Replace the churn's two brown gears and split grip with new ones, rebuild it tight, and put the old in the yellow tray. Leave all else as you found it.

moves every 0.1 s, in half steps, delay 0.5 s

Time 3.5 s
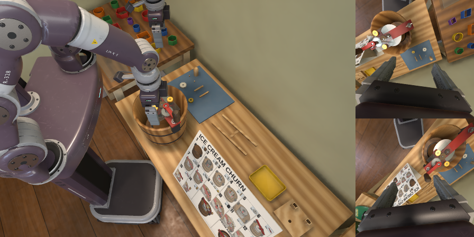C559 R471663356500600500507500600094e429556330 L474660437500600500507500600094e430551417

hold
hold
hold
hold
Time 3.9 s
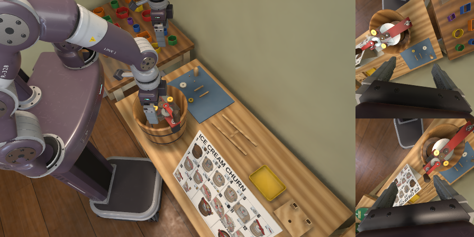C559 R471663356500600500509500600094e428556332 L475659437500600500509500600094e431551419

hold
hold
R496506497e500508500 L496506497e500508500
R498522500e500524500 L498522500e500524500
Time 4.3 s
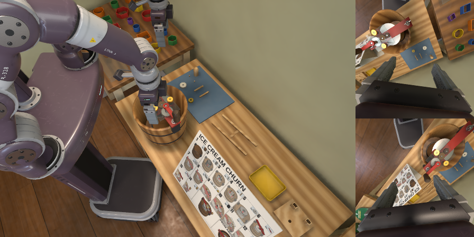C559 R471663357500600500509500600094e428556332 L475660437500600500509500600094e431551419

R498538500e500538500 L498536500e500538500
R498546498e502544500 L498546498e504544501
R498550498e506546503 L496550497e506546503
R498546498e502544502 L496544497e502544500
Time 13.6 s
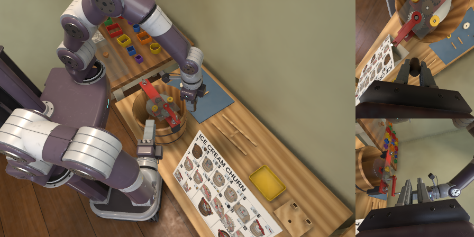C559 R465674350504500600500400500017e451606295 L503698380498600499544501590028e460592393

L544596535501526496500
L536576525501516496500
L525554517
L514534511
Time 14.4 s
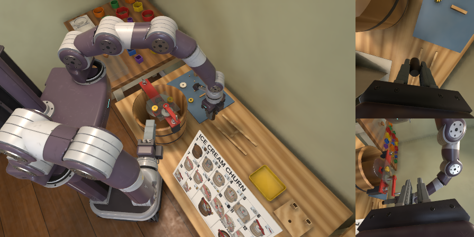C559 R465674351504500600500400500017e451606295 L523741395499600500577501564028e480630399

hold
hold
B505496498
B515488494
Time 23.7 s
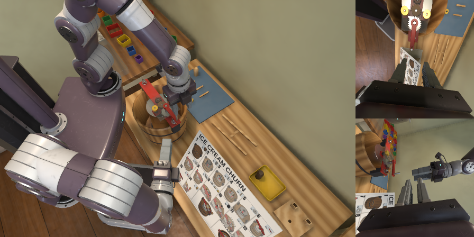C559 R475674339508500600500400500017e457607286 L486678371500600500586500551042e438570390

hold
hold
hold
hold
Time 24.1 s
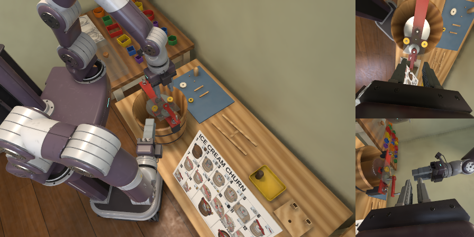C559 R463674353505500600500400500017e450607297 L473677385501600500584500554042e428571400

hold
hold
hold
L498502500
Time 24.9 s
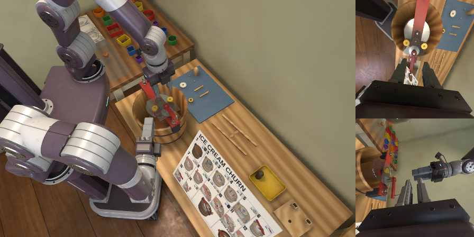C559 R464674352504500600500400500017e450607297 L474678385500600500584500554042e428571400

L499544496
L496522497
hold
hold
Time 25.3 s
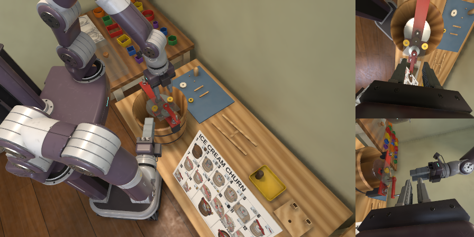C559 R464674352504500600500400500017e450607297 L474684384500600500584500554042e434574398

hold
L500520502
L498540502
L498544500
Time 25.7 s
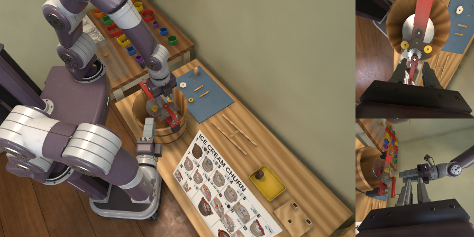C559 R464674352504500600500400500017e450606297 L474693384500600500584500554042e438577396

L500534500
L500518500
L498504502
hold
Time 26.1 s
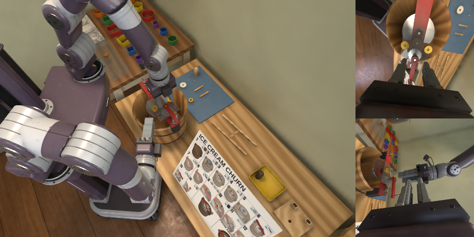C559 R464674352504500600500400500017e450607297 L473696384500600500584500554042e441579395

hold
L498498500500500500460
L498500500500500500460
L498500502500500500476
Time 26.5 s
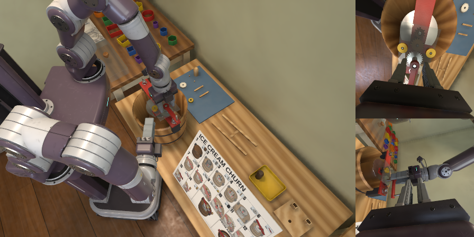C559 R464674352504500600500400500017e450606297 L474702384500600500584500554042e445582394

hold
L498498502
L498486502
L498474502
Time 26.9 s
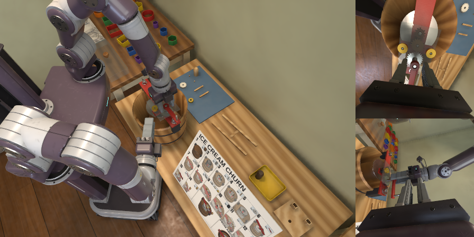C559 R464674352504500600500400500017e450607297 L474702384500600500584500554023e444582394

L498464500
L496462501
L498476502
hold
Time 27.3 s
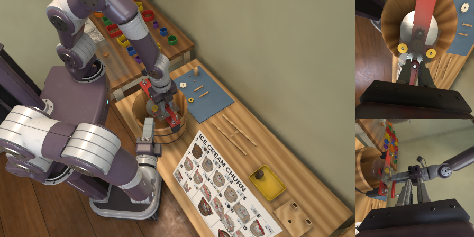C559 R464674352504500600500400500017e450607297 L474701384500600500584500554023e444582394

hold
hold
hold
hold
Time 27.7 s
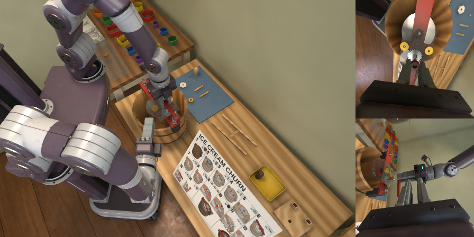C559 R464674352504500600500400500017e450607297 L473695384500600500584500554023e439578396

L496498501
L496498501
hold
hold
L508488510500494500500
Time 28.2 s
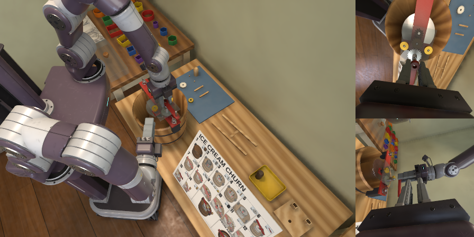C559 R464674352504500600500400500017e450607297 L474695384500600500584500554023e439578396

L522478522500486500500
L545488543500474500500
L566508561500466500500
L579536567502462498500
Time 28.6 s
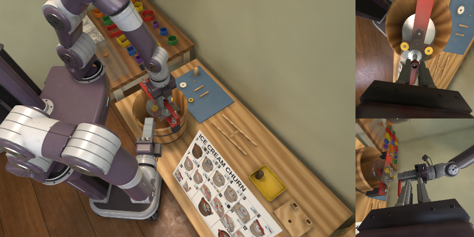C559 R464674352504500600500400500017e450607297 L473695384500600500584500554023e439578396

L579558567502462498500
L573576566503466496500
L568584563501468496500
L564592560501470496500
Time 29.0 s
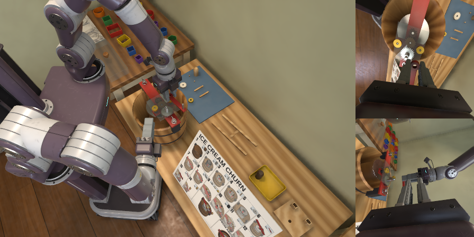C559 R464674352505500600500400500017e450607297 L483693392499600499573501568023e444579401

L562598562501472496500
L554600559503476496500
L551604556503476496500
L545606553501476496500
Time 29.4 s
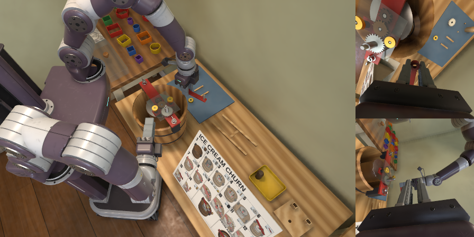C559 R464674352505500600500400500017e450606297 L499709406499600500553501585023e460593408

L539606552500478498500
L533592545501482496500
L526578537501488496500
L520554526503492496500
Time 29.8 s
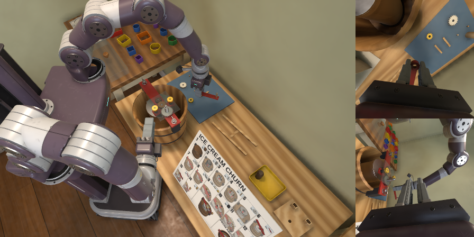C559 R464674352505500600500400500017e450606297 L512731419499600500536500593023e473615416

L511534516
L505514505
L500504500
hold
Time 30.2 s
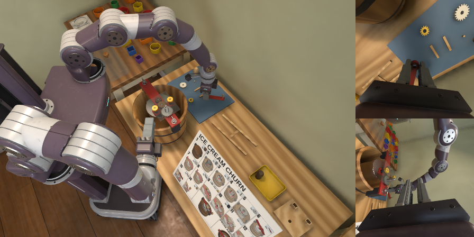C559 R464674353505500600500400500017e450606297 L519751429499600499523501597023e478637422

L498498500
hold
hold
hold
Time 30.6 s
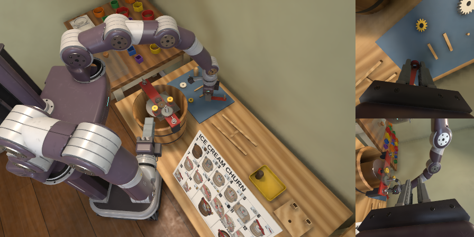C559 R464674353504500600500400500017e450606297 L521756431500600501521499598023e479643423

L500498498
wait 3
L498518500
L498538502
L498544502
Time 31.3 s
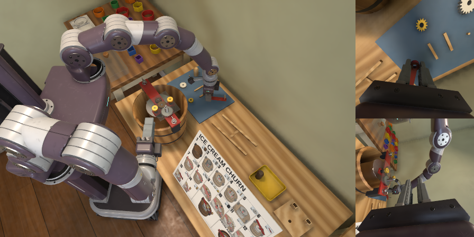C559 R464674353504500600500400500017e450606297 L521756431500600501521499598023e479644423

L498538500
L496532499
L496526499
L496516499
hold
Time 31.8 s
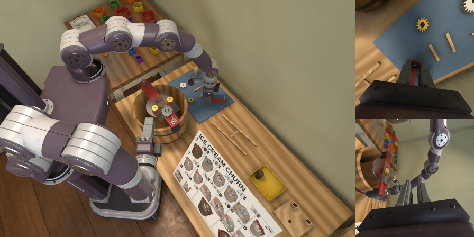C559 R464674352504500600500400500017e450606297 L521761431500600501521500598023e479651423

hold
hold
L498502500498500500514
L498502500498500500513
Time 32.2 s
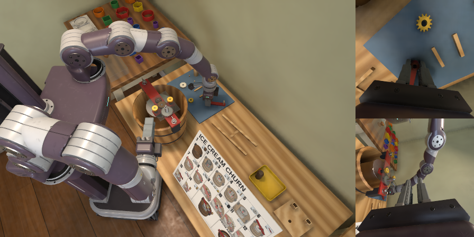C559 R464674353504500600500400500017e450606297 L521768431500600501521499598023e478656423

hold
hold
L498488498
L497468495
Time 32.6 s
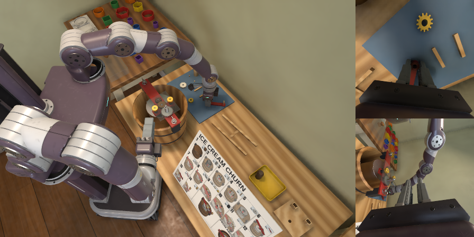C559 R464674352504500600500400500017e450607297 L521768431500600500521500598023e478657423

L496450497500502500500
L494438499500508500500
L489426494500532500504
L478416486502564502500
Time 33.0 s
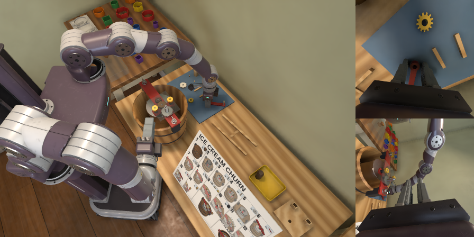C559 R464674353504500600500400500017e450606297 L521768431500600500521500598036e478656423

L472406477502590502500
L465408467500600502500
L462408463500606502500
L460406462500608502500
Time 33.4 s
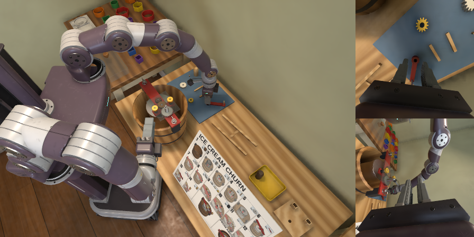C559 R464674353504500600500400500017e450606297 L520756430501600500531500595038e478642423

L458406462500608502500
L450410460500606502500
L443412457500606502500
L431418453502606502500
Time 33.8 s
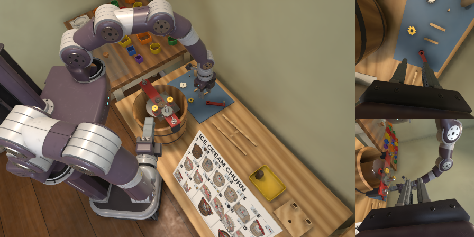C559 R464674353504500600500400500017e450607297 L514736424501600500586499551040e475620419

L424422448502608502500
L421426443500606502500
L423440443499592504500
L424456448499572504500
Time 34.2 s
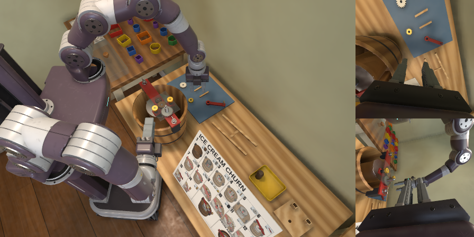C559 R464674353504500600500400500017e450607297 L504717415501600500597499475040e465601413

L436476458500548502500
L453492469498528502500
Re498500500 L471500481498514502500e496492489
L487500492
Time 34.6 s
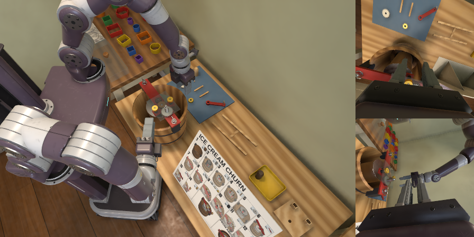C559 R464674352504500600500400500017e450607297 L488701404501600501553500415040e450585406

L496498499500500502500
hold
hold
L496518497
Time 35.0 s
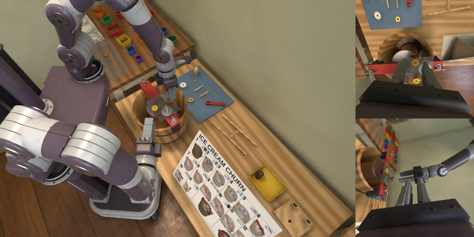C559 R464674352504500600500400500017e450607297 L478699397501600500531500405040e444580402

L496536497
L498540500
L498532502
L496518501
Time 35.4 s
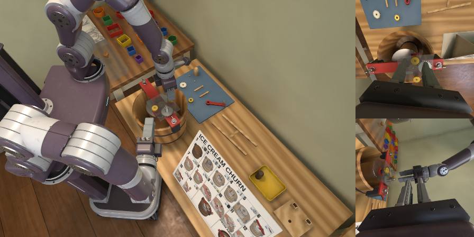C559 R464674352504500600500400500017e450607297 L478699396500600500531500405040e444580402

hold
hold
L498498500
L500500500500500500460
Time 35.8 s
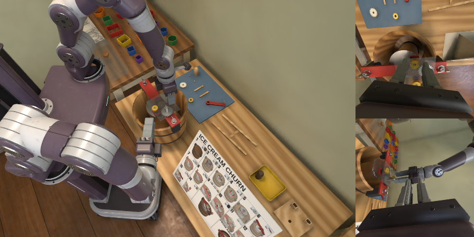C559 R464674352504500600500400500017e450607297 L477707396500600500531500405040e450585401

hold
hold
hold
L498498502500492500500
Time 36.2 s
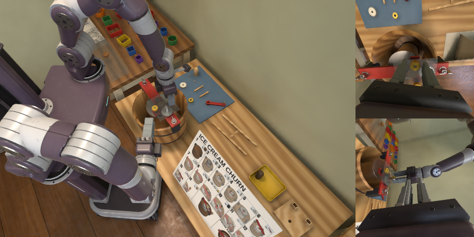C559 R464674352504500600500400500017e450607297 L477707396500600500531500405040e450586401

L498498500500452500500
L498498500500408500500
L498498500500388500500
L498498500500382500500
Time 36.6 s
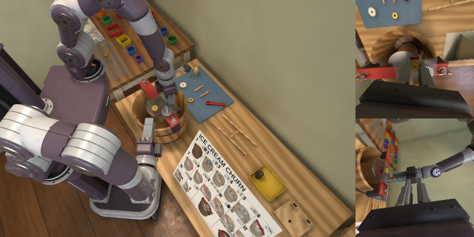C559 R464674352504500600500400500017e450607297 L477708396500600500531500405024e450586401

L498498498500382500500
L498498498500382500500
L500498498500384500500
L500498498500384500500
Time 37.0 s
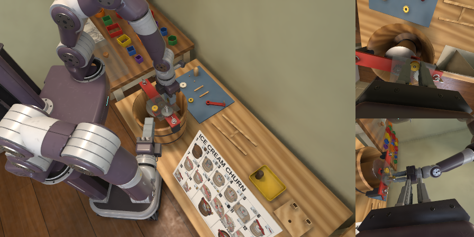C559 R464674353504500600500400500017e450607297 L477708396500600500577500436024e450586401

L500498498500384500500
L500498498500384500500
L500498498500382498500
L502496498500384498500
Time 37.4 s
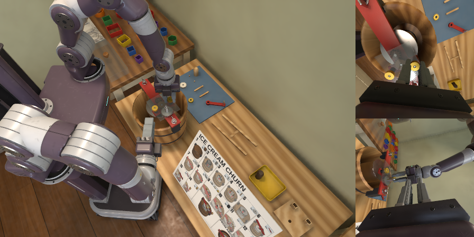C559 R464674353504500600500400500017e450607297 L477707396500600500598500519023e450586401

L502496498500382498500
L502496498500382498500
L502496498500384498500
L500498498500384498500
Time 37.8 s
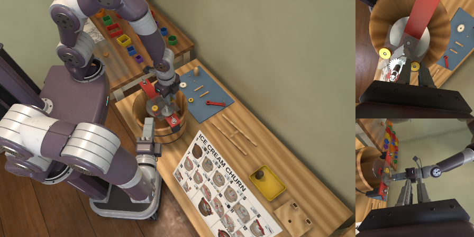C559 R464674353504500600500400500017e450607297 L477707396500600500548500588023e450586401

L500498498500384498500
L500498498500384498500
L500498498500382498500
L500498498498384498500
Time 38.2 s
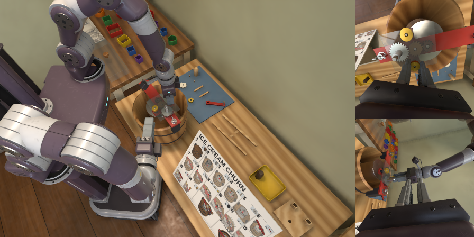C559 R464674353504500600500400500017e450607297 L477707396499600500463500593023e450586401

L500498498498384498500
L500498498500384498500
L500498498500382498500
L500498498500392498500
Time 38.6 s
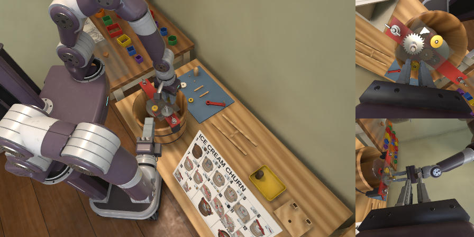C559 R464674353504500600500400500017e450607297 L477707396499600501405499530023e450586400

L500498498500432498500
L500498498500474498500
hold
hold
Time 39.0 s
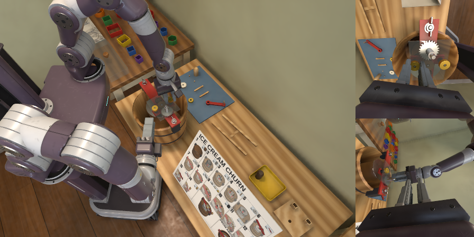C559 R464674353504500600500400500017e450607297 L477707396499600500416500446023e450586401

L500498498500502498515
L500498498500502498512
hold
hold
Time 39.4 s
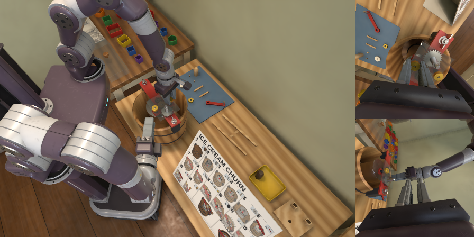C559 R464674353504500600500400500017e450607297 L477707396500600500436500423023e449586401

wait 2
L498498502500508500500
L498498502500548500500
L498498502500592500500
L498498502500612500500
L498498500500616500500
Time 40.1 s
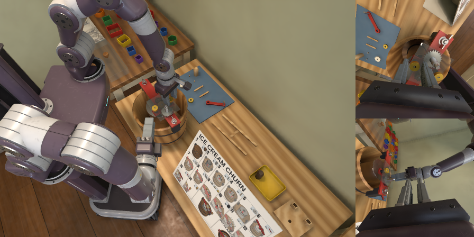C559 R464674352504500600500400500017e450607297 L478707395500600500435500424035e449586400

L498500500500618500500
L498500500500618500500
L498498502500616500500
L498498502500618500500
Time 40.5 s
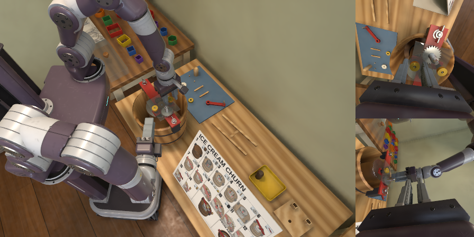C559 R464674352504500600500400500017e450607297 L478707395500600500408500460035e449586401

L498498502500616500500
L500498500500618500500
L500498500500616500500
L498500500500618500500
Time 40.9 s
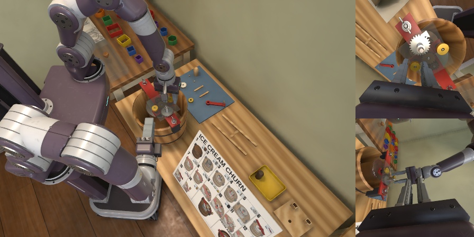C559 R464674352504500600500400500017e450607297 L478707395500600500411500546035e449586401

L498500502502618500500
L498498500502616500500
L498498500500616500500
L498498502500618500500
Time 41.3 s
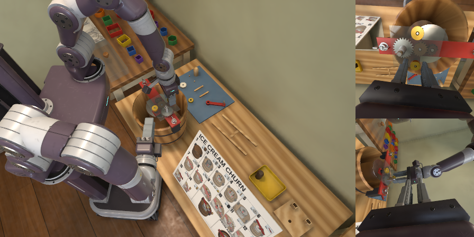C559 R464674352504500600500400500017e450607297 L478707395500600500478500598035e449586401

L498498502500616500500
L498498500500616500500
L498500500500616500500
L498500502500616500500
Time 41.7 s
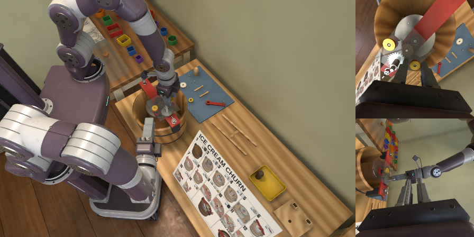C559 R464674352504500600500400500017e450607297 L477707395500600500561500579035e449586401

L498498502500618500500
L498498502500618500500
L498498500500618498500
L498498500500608498500
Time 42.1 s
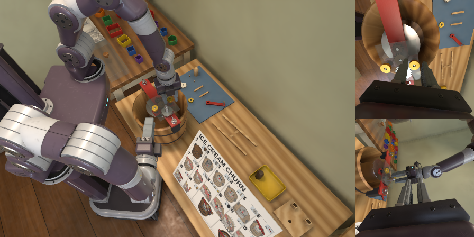C559 R464674352504500600500400500017e450607297 L477707395500600500600500503035e449586401

L498498502500568500500
hold
hold
hold
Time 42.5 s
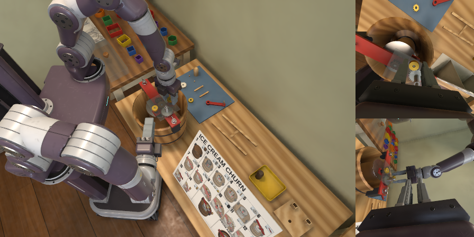C559 R464674352504500600500400500017e450607297 L477707396500600500566500425035e449586401

L498498500500500500465
hold
hold
hold
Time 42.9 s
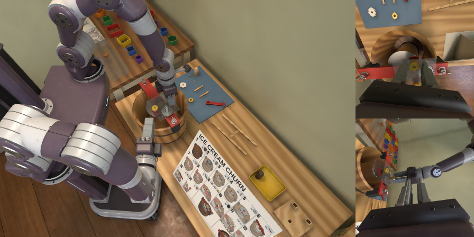C559 R464674352504500600500400500017e450607297 L477707396500600500530500405035e449586401

L500498498500474498500
L500498498500426498500
L500498498498394500500
L500498498498382500500
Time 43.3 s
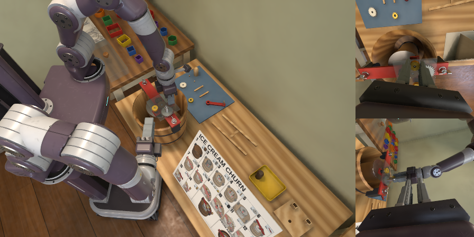C559 R464674353504500600500400500017e450607297 L477707396500600500530500405024e449586401

L500498498500382498500
L500498498500382498500
L500498498500382498500
L500498498498380500500
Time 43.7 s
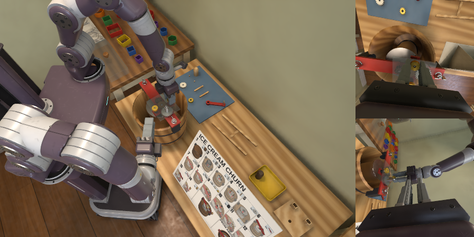C559 R464674353504500600500400500017e450607297 L477707396500600500569500428024e449586401

L500498498498382500500
L500498498500382498500
L500498498500382500500
L500498498500380500500
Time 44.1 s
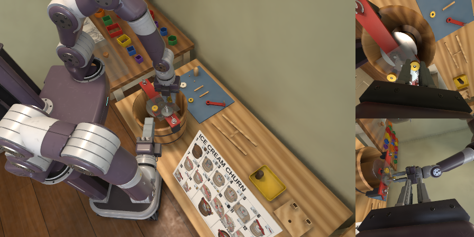C559 R464674353504500600500400500017e450607297 L477707396500600501600500508024e449586401

L498498498500380498500
L498498498500382498500
L498498498498382500500
L498498498498382500500
